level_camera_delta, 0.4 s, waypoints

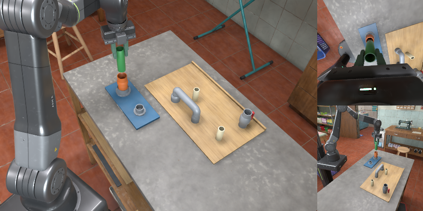R -121 735 846, 0 100 -1, 93 0 37, 31. Base. Camera 958, 2 77 63, 100 -3 0

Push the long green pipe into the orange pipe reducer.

R499510500500500500469 B500500500
